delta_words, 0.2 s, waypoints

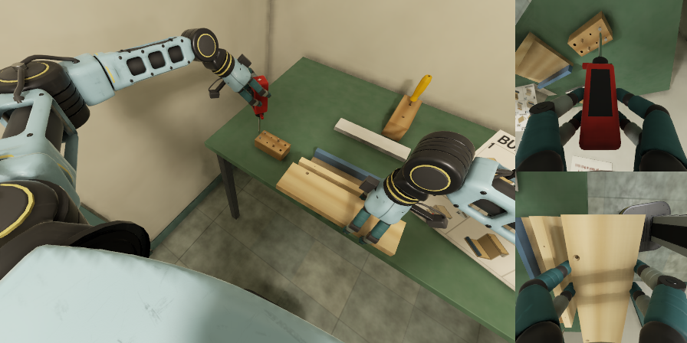R 233 475 192, -6 100 4, -57 0 -82, 72, tips 19 -42 130, 19 47 131, -19 46 131, -19 -42 131. L 5 436 568, 62 75 23, -35 0 94, 34, tips 19 24 130, 19 -27 131, -19 -27 130, -19 23 131. Base. Head 27 56. Camera 676, 0 83 55, 100 0 0

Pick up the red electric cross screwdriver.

R up 1 tipaway 0 close 14t500541488i500437475m500437475r500558473 L left 1 down 9 tipaway 0 close 15t500465484i500553461m500552461r500450463 B500500500 E496500
